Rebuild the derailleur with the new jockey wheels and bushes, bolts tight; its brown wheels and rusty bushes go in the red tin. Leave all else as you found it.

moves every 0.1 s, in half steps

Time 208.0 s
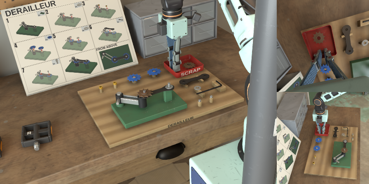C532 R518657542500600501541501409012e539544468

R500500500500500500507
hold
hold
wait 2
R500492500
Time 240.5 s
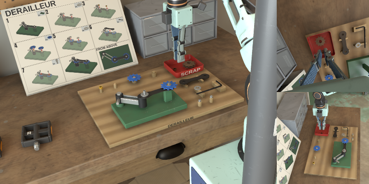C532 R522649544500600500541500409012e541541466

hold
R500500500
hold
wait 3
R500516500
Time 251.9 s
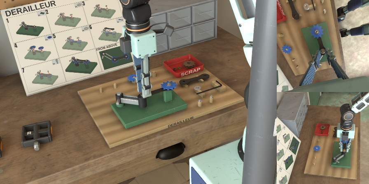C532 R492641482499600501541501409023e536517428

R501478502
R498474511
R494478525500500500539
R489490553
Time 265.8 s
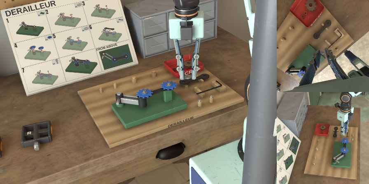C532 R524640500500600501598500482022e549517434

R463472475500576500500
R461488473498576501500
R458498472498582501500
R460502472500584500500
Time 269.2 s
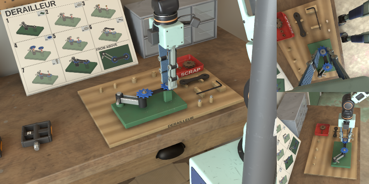C532 R510640490499600501541501409032e542516429

R503478501
R508476510
R518484526499500498497
R535500551
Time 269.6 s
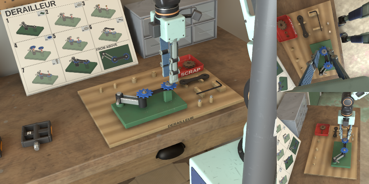C532 R512636493500600501542501409032e544515428

R551516573
R556532582
R556546580
R552550575
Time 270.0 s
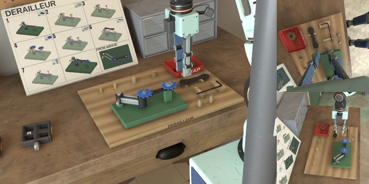C532 R524642510500600500542500409029e542521441

R547546566
R533534546
R520520527
R508508512
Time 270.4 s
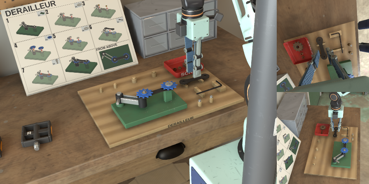C532 R532650520500600500542500409029e543527451

R501502504
R500500500
hold
R500500500
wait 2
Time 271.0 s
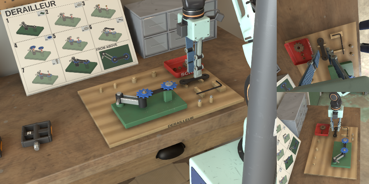C532 R532650521500600501542501409029e543527451

R501512502
R501526502500498500500
R501528502
R500520500
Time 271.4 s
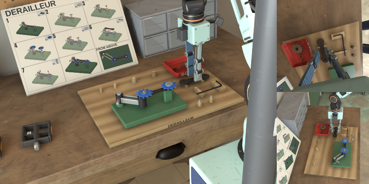C532 R533655521500600501542500409029e542529454

R500512500
R500506500
R500502500
hold
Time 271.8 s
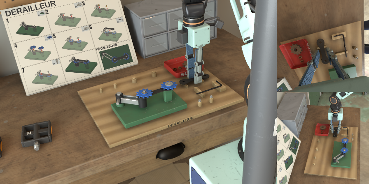C532 R533656521500600501542500409029e542530454

R500500500500500500480
hold
hold
hold
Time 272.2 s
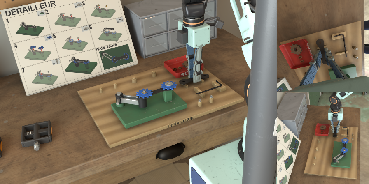C532 R533656521500600501542500409015e542530454

hold
hold
R500500500500500500494
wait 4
R500492500
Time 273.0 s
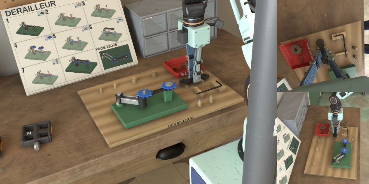C532 R533656521500600501542500409015e542530454

R499482498
R493466492
R485454482
R472442468
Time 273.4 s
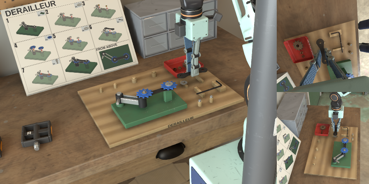C532 R530648519500600501542501409015e543526450

R462438454
R458444453
R461458456
R457478451498502501500
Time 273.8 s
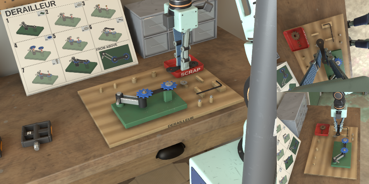C532 R521637508500600501542501409015e542520438

R450494441
R440500432
R437500431
R441500434
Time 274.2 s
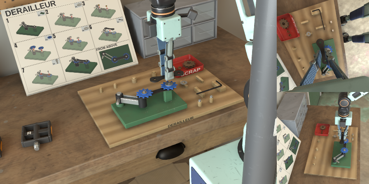C532 R508637494500600501541501409015e541517430

R451500445
R468502463
R482502479
R493502492
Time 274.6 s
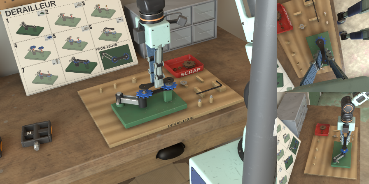C532 R501637486500600501542501409015e540516426

hold
R500500500
hold
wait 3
R498498513
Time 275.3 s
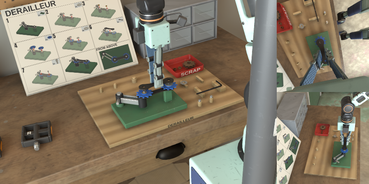C532 R501637487500600501542501409015e540516426

R494498530
R489500559e485518541
R484502586501500497500e476530559
R483512597
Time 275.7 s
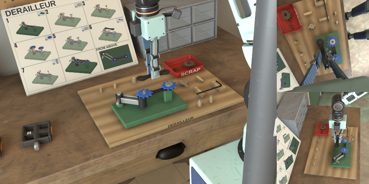C532 R499637501501600500541500409015e536520435

R480522600
R481532598504500499500
R483540595
R486540586
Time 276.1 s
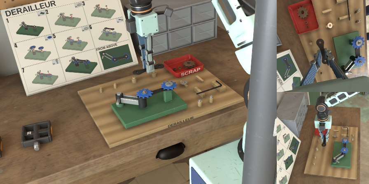C532 R495645523503600501542499409015e529532451

R488536574
R491526552504500501500
R493518534
R496506514
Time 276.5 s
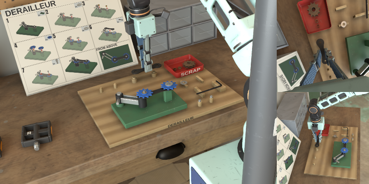C532 R493650533503600502541501409015e525542460

R499502504
hold
hold
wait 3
R500508500
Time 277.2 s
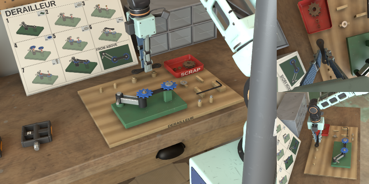C532 R493650533502600503541501409015e525542460

R500516500
R500520500
R500516500
R500510500
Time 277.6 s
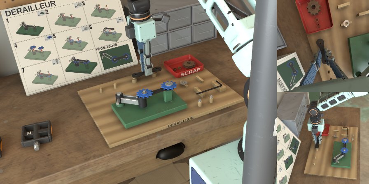C532 R493654533503600502541501409015e525543461

R500506500
hold
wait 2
R500502500499500498513
hold
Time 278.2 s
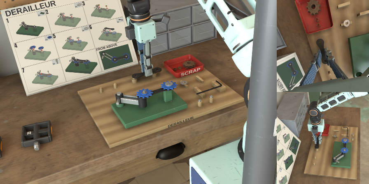C532 R493654533503600502541501409016e524544461

hold
hold
hold
hold
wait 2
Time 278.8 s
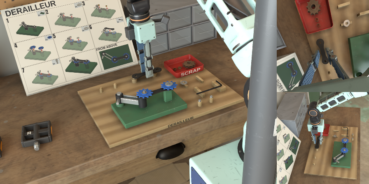C532 R493655533503600502541501409029e524544461

R500488500
R501476497500498500500
R511472494500486500500
R521478488498468501505
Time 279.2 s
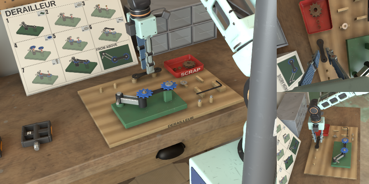C532 R495650532503600503549501413029e525542460

R539484480499442503500
R553490471499420503500
R560494466498412501500
R560500466498410501500
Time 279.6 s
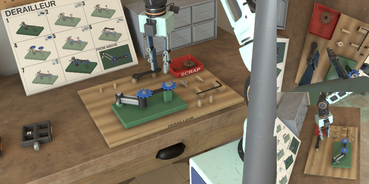C532 R506648526500600503589501455034e536533456

R559504469496408499500
R561508468496406499500
R559512469497412499500
R552512473497422499500
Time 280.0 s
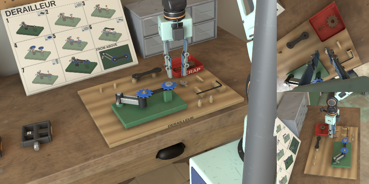C532 R519650519500600502598500522034e548528454

R534512482497446499500
R518512490498472501500
R506508494498488501500
hold
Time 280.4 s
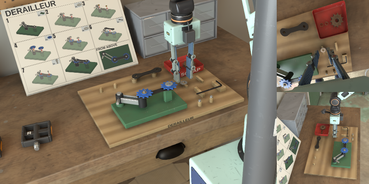C532 R523652517499600501591500542034e552527454

hold
R501500502
hold
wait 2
R502510499
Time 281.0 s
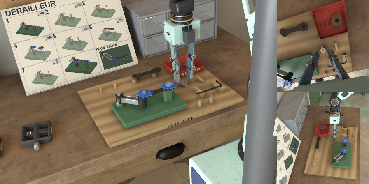C532 R523652517499600501591500541034e552527454

R503518501
R501520502
R500516500
R500510500
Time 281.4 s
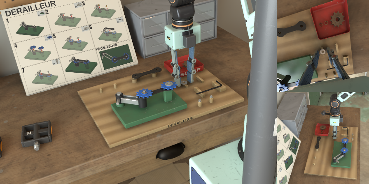C532 R523656517500600500591500541034e552529456

hold
hold
R500500500502500499484
hold
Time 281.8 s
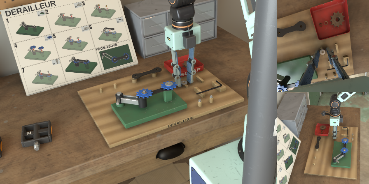C532 R524656517500600501591500541027e552529456

hold
hold
hold
R499500498498500501494
hold
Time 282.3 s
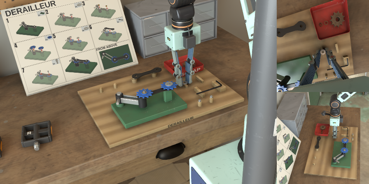C532 R523656517500600501591500541022e552529456

hold
R500492500
R498482501500502500500e508494493
R493466492500510500500
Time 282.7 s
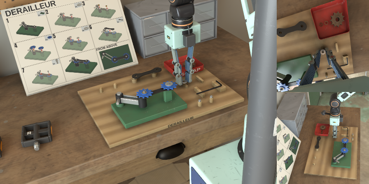C532 R523655517499600501591500541022e552528455

R484450480500522500500
R470438462500542500500
R460436453499560498500
R461446455499560498500
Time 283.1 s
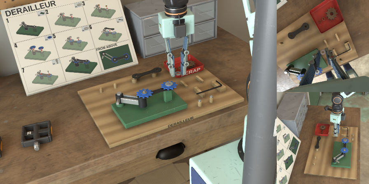C532 R517642510500600501599500511022e550522445

R464460458497554499500
R461480455498558501500
R451494445498572501500
R443500435500582500500
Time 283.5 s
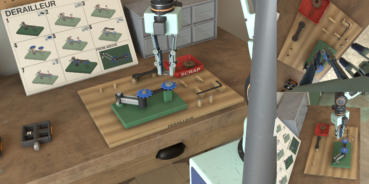C532 R508636499500600500593500464022e546518436

R440500432500590500500
R443500433500586500500
R450500441498574501500
R465500461498552501500
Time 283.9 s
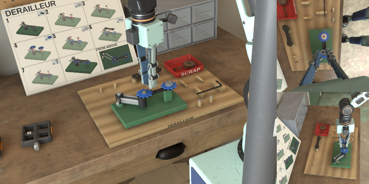C532 R495636485500600501554501416022e541516428

R482502479498530501500
R492502490500514500500
hold
hold
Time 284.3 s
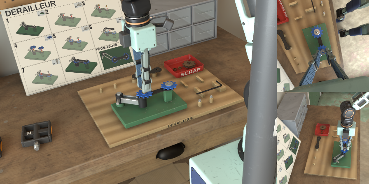C532 R492637482500600500541500409022e539516427

hold
hold
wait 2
R499508503
R499514503
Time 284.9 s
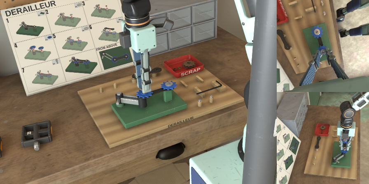C532 R492638482500600500541500409022e539516428

R501512502
R502508499
R500506500
R498506501
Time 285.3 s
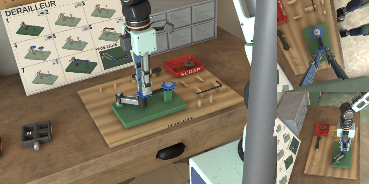C532 R492640482500600500541500409022e538517429

R500504500
R500502500
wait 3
R500502500
hold
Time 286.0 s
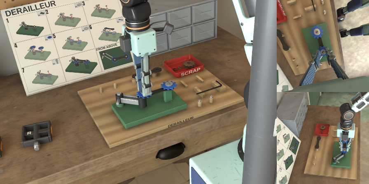C532 R492640482500600500541500409022e538517429

hold
hold
R500500500500500500510
hold
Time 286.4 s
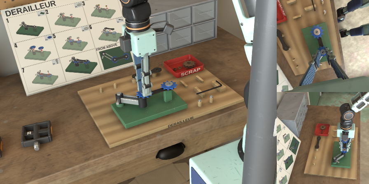C532 R492640482500600500541500409025e538517429

hold
hold
hold
hold
R500490500
